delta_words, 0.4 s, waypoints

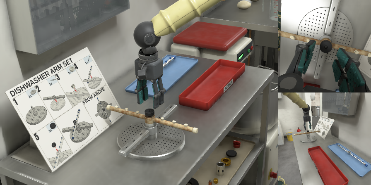R -2 739 1390, 0 100 0, -82 0 58, 51. Camera 906, -3 46 89, 100 6 0

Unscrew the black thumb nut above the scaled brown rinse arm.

R left 7 down 35 near 6 ccw 3 close 5
